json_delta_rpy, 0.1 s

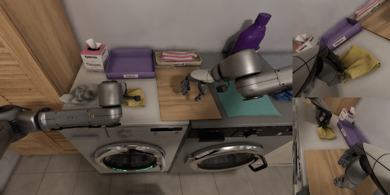R 544 -195 93, 0 0 -100, 70 71 0, 39, tips 14 23 134, 25 79 135, 6 78 136, -11 79 131. L 570 108 25, 11 1 -99, -99 -8 -11, 1, tips 18 -44 133, 24 -61 135, 6 -61 135, -11 -56 132. Base. Head 0 49. Camera 133 -1 549, 66 0 -75, 0 -100 0

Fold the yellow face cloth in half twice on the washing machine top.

{"left": {"grip": 0.00}}
